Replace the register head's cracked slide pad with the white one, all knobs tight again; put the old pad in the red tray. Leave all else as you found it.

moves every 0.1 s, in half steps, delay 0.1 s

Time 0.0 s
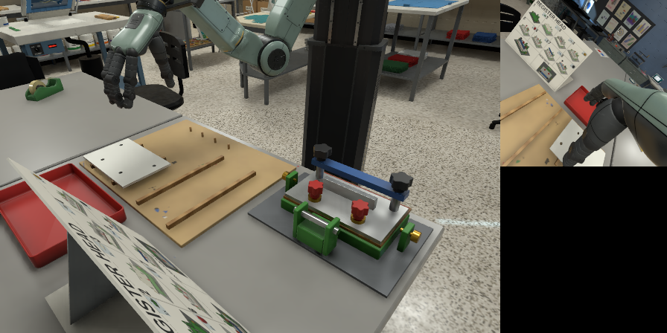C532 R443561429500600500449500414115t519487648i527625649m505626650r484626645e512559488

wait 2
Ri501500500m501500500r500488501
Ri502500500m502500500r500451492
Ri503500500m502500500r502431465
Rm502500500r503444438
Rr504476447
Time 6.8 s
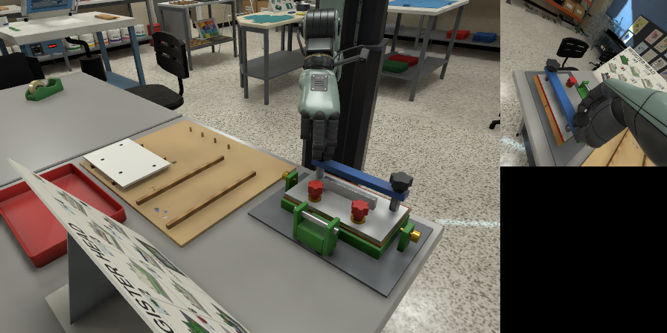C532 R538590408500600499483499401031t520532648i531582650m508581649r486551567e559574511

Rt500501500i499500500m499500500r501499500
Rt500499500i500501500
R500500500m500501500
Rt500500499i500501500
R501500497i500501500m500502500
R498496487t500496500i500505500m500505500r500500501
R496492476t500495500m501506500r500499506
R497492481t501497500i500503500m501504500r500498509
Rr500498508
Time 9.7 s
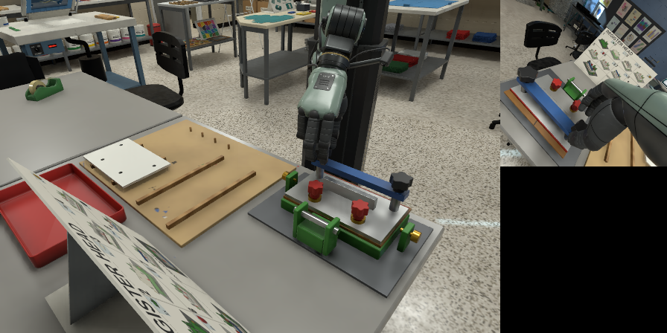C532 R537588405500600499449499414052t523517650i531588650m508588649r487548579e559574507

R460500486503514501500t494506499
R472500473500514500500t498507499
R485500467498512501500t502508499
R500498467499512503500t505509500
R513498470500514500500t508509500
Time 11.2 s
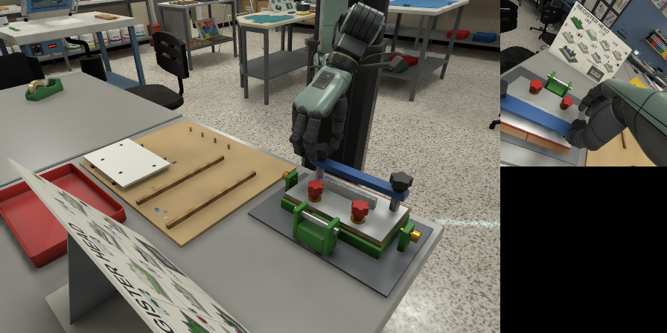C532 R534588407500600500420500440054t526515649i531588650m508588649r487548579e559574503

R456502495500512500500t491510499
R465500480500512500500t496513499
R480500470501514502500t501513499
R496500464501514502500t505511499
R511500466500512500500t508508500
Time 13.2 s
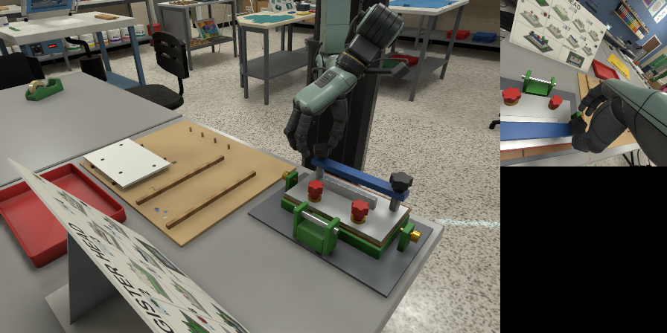C532 R536588408500600500404500471051t516518648i531589650m508589649r487548579e560573496

R514504500t503500500i500491500m500491500
Rt503499500i500488500m500489500
Rt502502500i500500499m500501500
Rt501508500i500500499m500501500r500500499
Rt501514499i499497499m500498499r500500497
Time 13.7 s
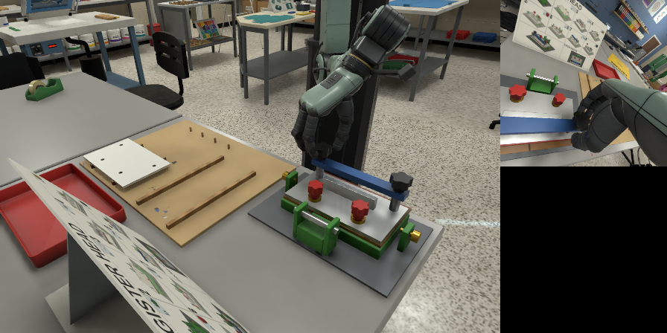C532 R538589408500600500404500471043t519521648i531583649m508584650r487548579e561573496

R500500500500488500500t501516497i499494499m500494498r500500496
R500500500500456500500t501513497i499493499m500493498r500500496
R500500500500432500500i499492499m500494499r500500497
R500500500499424498500r500500497
R500500500499424498500t500511498r500501497
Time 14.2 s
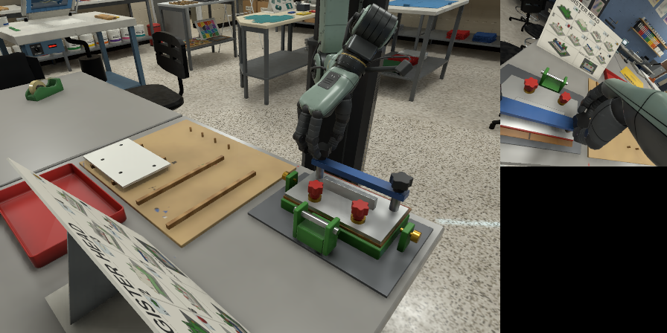C532 R538589408499600501417500444031t520531648i530581649m508581649r487548574e560574503

R500500500498428501500r500501497
R500500500498430501500r500501497
R501502502499432498500
R498502501499432498500r500501498
R498502501499430498500
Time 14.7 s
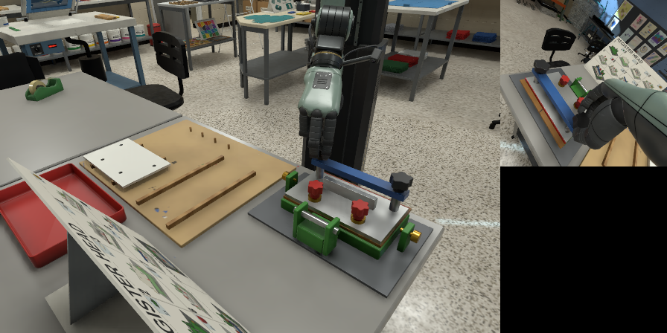C532 R539589408499600500472500404031t520530648i530580650m508581649r487549569e559574511

R500502500500430500500r499502499
R500502500502428499500
R500502500502424499500
R497502499502422499500
R497502499502422499500
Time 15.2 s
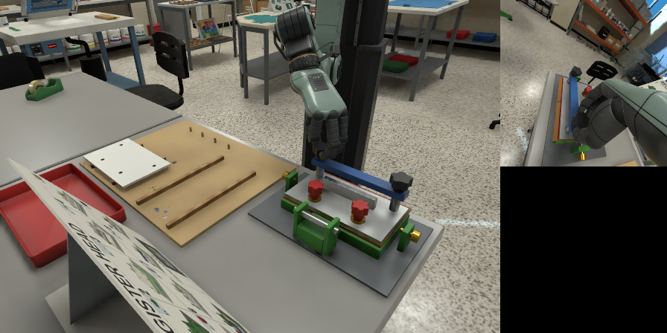C532 R539588408499600499540500408031t520530648i530580650m508581649r486552568e554573502

R499502498502436499500t499506499i500496499m500497499
R499502498502468499500t500501500i500499500m500499500
Rt499500500i500501500m500501500
Rt499500500
R500502500t499499500i500501500m500501500
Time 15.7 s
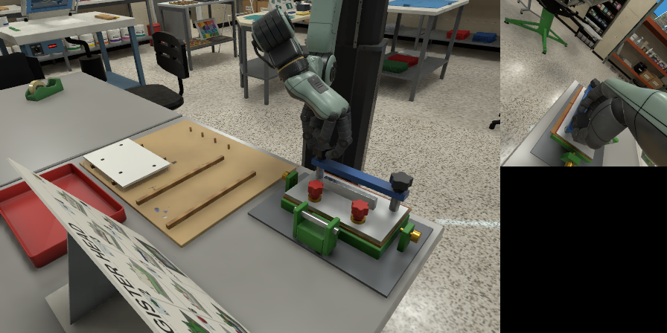C532 R539588408500600499576499434034t521529648i531581650m508581649r486552568e548571491

Ri500501500m500502500
R500500500501516502500t500495500i499505500m500505500
R500500500500546500500t499491500i500509500m500509500r500498505
R501500502500570500500t499493500i500508500r500499506
R502500503500578500500t499497500r500499506
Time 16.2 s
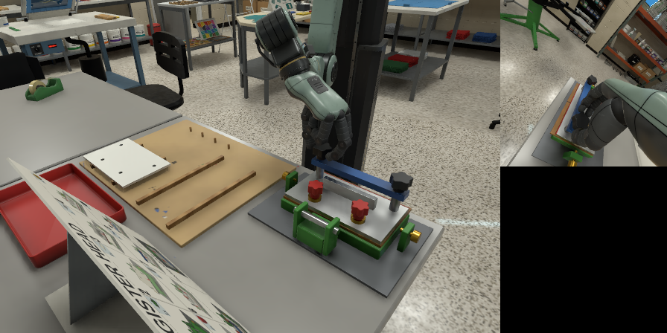C532 R538589408500600500564500423044t520524648i530587650m508587649r486551569e550572495

R501498502498578501500r501499506
R500500500498576501500r501498505
R499500498498574501500r500499504
R502500499498570501500
R503500501498568501500r500500501
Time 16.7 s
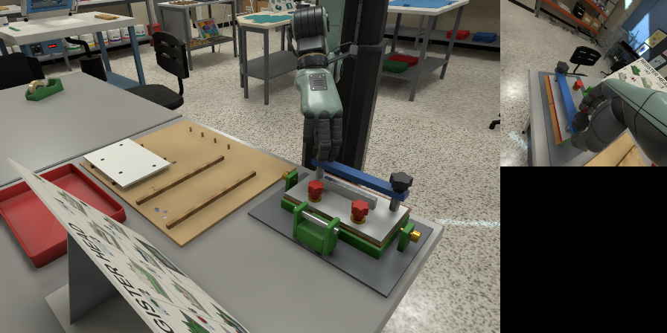C532 R538589408500600500496500400052t519520648i530591650m508591649r487548579e558574509

R500500500501568502500
R500500500501568502500
R501500497500570500500
R501500497500574500500
R500500500501576502500
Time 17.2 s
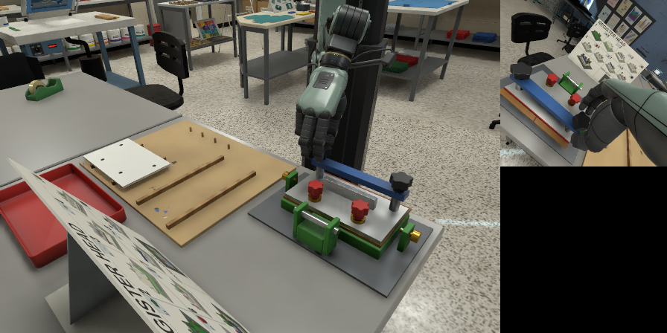C532 R538589408501600500435500424052t519520648i530591650m508591649r487548580e559574509

R502500499501576502500
R502498499501560502500
R502498499503528501500
R500500500
R498500501502500499500
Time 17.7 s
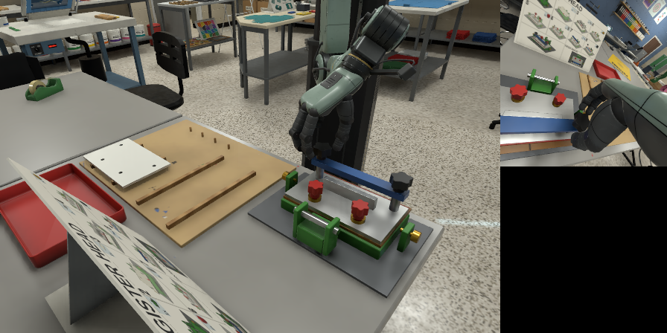C532 R539589408500600500404500471052t519520648i530591650m508591649r487548580e561573496

hold
R500500500500500500500t500503500i500497500m500497500
Rt500507500i500493500m500494500
Rt500510500i500490500m500491500
Rt500511500i500489500m500490500
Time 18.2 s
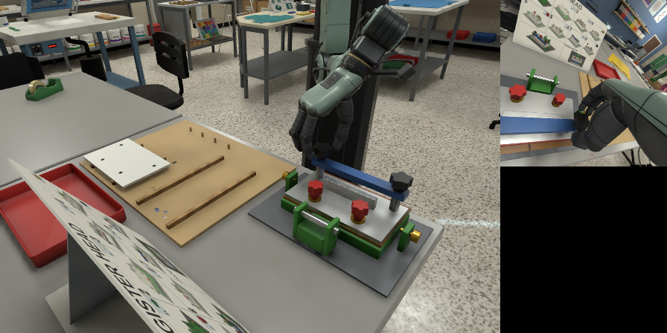C532 R538589408500600500404500471046t519523649i530588650m508588649r487548580e561573496

Rt500509500i500495500m500496500
Rt500497500i500496500m500496500
R500502500500482500500t500504498i500497499m500498499r500500499
R500502500500450500500t501511497i499495498m500496498r500500497
R501500502500428500500t501517496i499494498m500494498r500500496
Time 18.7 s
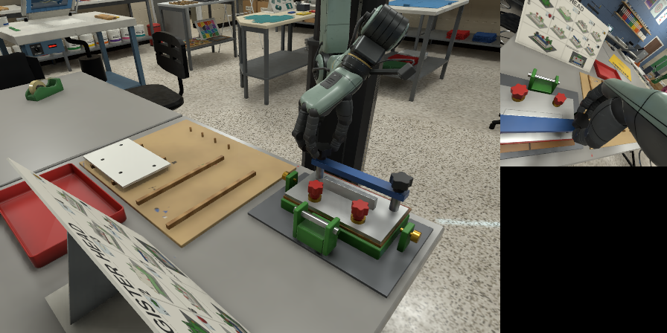C532 R538589408500600500406500466033t520528649i531579650m508580650r487548580e561573497

R499500503500424500500r500500496
R498500501497426499500t500515497i499493499r500500497
R498500501497428499500t499514497r500500497
R500500500499430498500t500514497i499493498r500500497
R499500498500432500500r500501497
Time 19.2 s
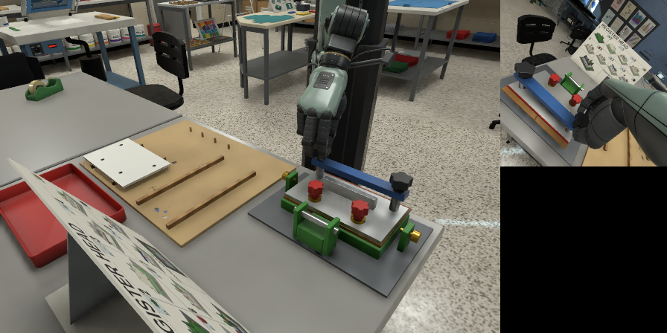C532 R539589408500600500450500414030t520530648i531579650m508580650r487549574e559574510

R497500499498432501500r500501497
R498500501499430498500
R499500498499428498500r500501497
R499500498500426500500
R497500499502424499500
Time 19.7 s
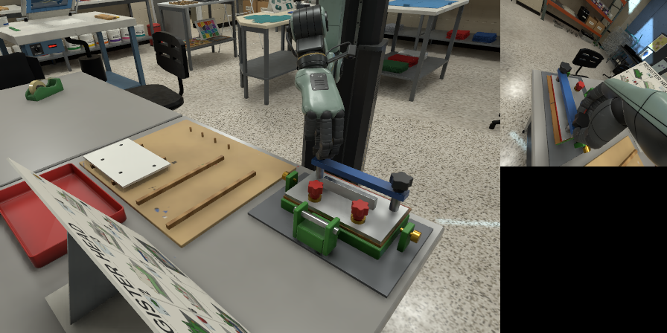C532 R539589408499600500514500401030t520530648i531579650m508580650r487550569e557574507

R499500498501422497500r500501499
R499500498501420497500
R497498499500442500500
R499494498500474500500
R499490498502494499500
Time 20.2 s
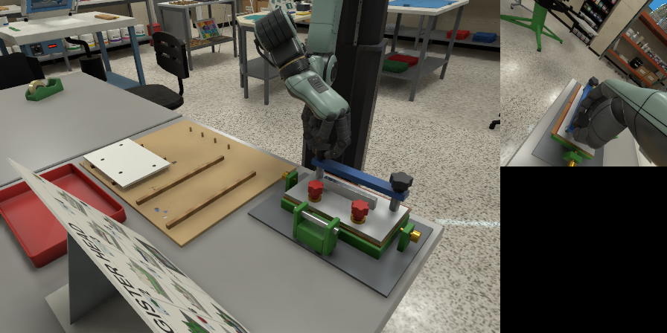C532 R538588408500600499575500434030t520530648i531579650m508580650r487551567e548571492

R499490498
R500492500
hold
hold
R500498500
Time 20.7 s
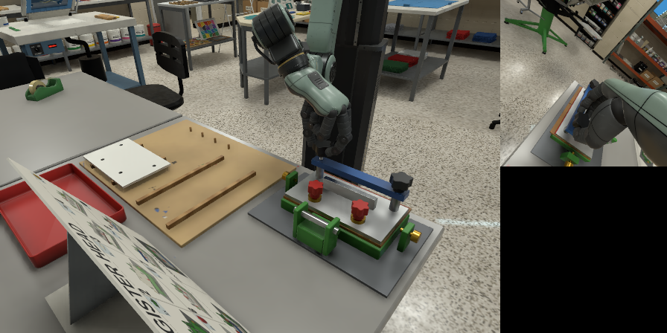C532 R538587408500600500575500434030t519531648i531579650m508580650r487551567e548571490

R497484499
R492472503500502500500
R478480507500516500500
R466498510500530500500
R462514511500534500500
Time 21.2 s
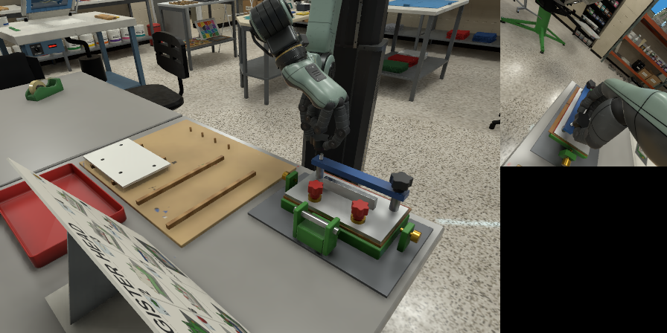C532 R536583409500600500572500430030t519531648i531579650m508581650r487551567e547571490

R463522513500536500500
R462524511500538500500
R462526511501538502500m500493497
R462528511499538503500
R463528513499536503500
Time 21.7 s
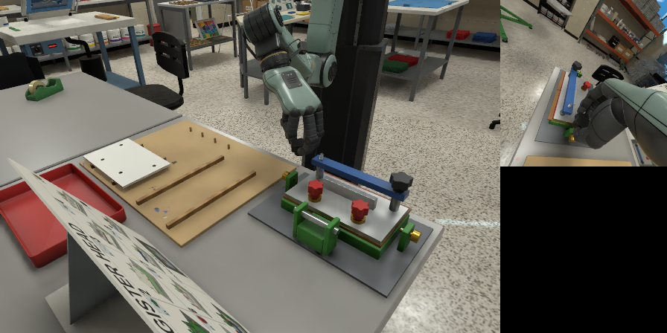C532 R525588412501600500543500410030t519531648i531579650m508580650r487551567e550573499

R461528514501536502500
R460530512500538500500
R462532511498538501500
R463532513499536503500
R463536513499534503500
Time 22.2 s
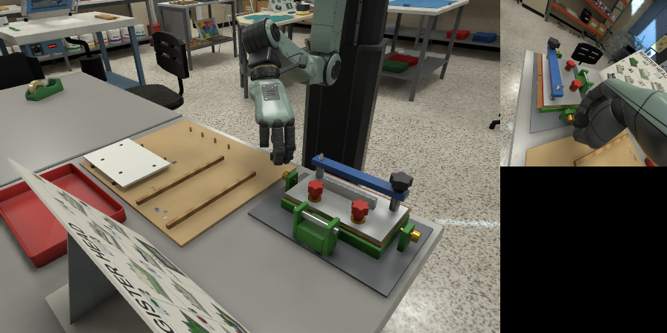C532 R514596415501600500508500400030t519530648i531579650m508580649r487551567e555574507

R462540511501528502500
R466546510501516502500
R474548508
R486540504
R497528502498500501500
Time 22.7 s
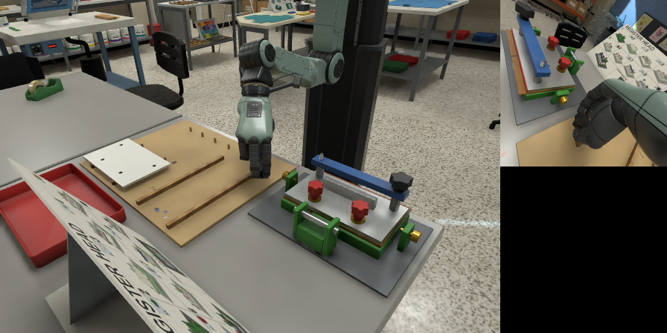C532 R505608418500600500488501401030t519530648i531579650m508580649r487551567e558574510

R503514501
hold
hold
hold
Rt501507499i500497500m500496499
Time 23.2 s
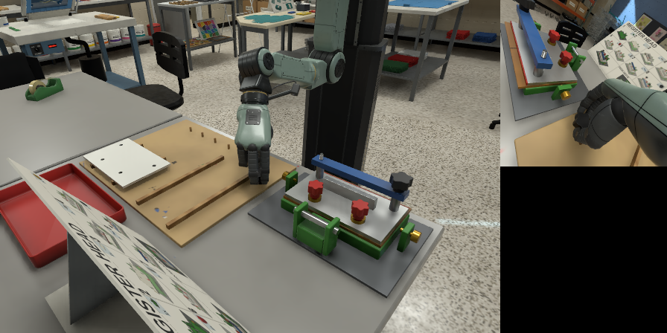C532 R504611418500600500488500401030t519530648i531579649m508580649r487551567e559574511

Rt500501500i500500501m500500501
Rt500499500i500501500m500501500
hold
Rt500499499i500501499m500501499
Rt500499500i500502500m500501500
Rt500495500i500506500m500505500r500500501
R500496500t500492500i500510500m500509500r500498506
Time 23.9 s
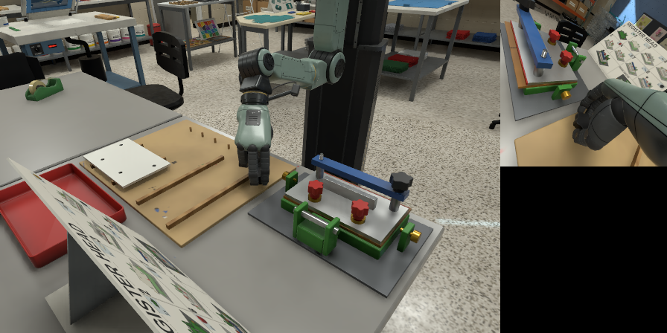C532 R504612418500600500488500401036t519527648i531581650m508583649r487551567e559574511

R499478498t500494500m500508500
R501458497i500505500r500499507
R512448492500502500500m500501501r500499506
R528448484500508500500r500499505
R548446471500518500500
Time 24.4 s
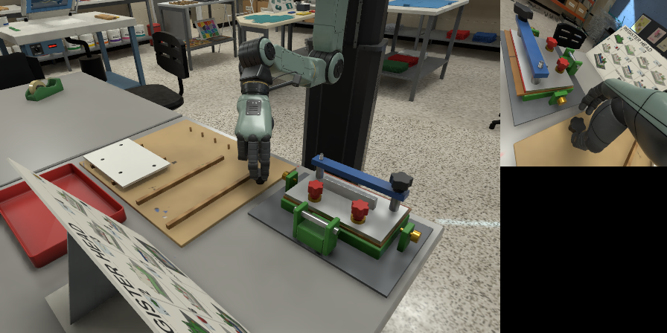C532 R506603417500600500486500401052t519521648i531591650m508592650r487549577e557574510

R565448460502530499500r500500502
R571454455502534499500
R571460455500534500500
R570466457499532498500
R568470458499532498500
